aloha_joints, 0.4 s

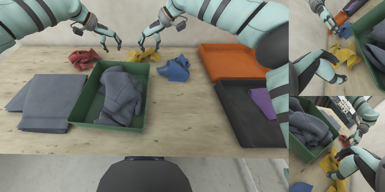R joints 115 42 -80 59 150 -79 -26, 651 -24 925, 0 0 -100, 8 100 0, 43, tips 13 11 104, 18 67 105, 3 68 105. L joints 113 55 -90 59 155 -73 -31, 691 158 902, 0 0 -100, -34 94 0, 44, tips 13 -11 104, 17 -68 105, 4 -68 105. Torso joints 108. Base. Head 0 40. Camera 240 0 1192, 52 0 -85, 0 -100 0
[1.973, 0.959, -1.572, 1.023, 2.698, -1.269, -0.538, 0.54, 0.013, -0.011, 0.104, 0.017, -0.068, 0.105, 0.004, -0.068, 0.105, 2.000, 0.728, -1.398, 1.023, 2.622, -1.385, -0.450, 0.54, 0.013, 0.011, 0.104, 0.018, 0.067, 0.105, 0.003, 0.068, 0.105, 0.108, 0.000, 0.000, 0.000, 0.000, 0.699]

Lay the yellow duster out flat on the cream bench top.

[1.942, 0.974, -1.533, 1.075, 2.598, -1.205, -0.463, 0.50, 0.013, -0.014, 0.104, 0.017, -0.065, 0.105, 0.004, -0.068, 0.105, 1.959, 0.712, -1.338, 1.021, 2.562, -1.395, -0.422, 0.44, 0.013, 0.016, 0.104, 0.018, 0.062, 0.105, 0.003, 0.063, 0.105, 0.109, 0.000, 0.000, 0.000, -0.001, 0.699]
